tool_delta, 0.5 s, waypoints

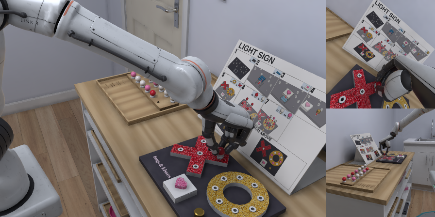R 162 570 677, 1 100 0, 89 -1 46, 11, tips 21 51 176, 34 82 178, 9 85 177, -14 61 80, -31 59 73. Base. Camera 639, 0 54 84, 100 0 0

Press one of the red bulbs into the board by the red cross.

R500499506500500499489t503526490i498489496m499487494r500500500l501499500 B501500500
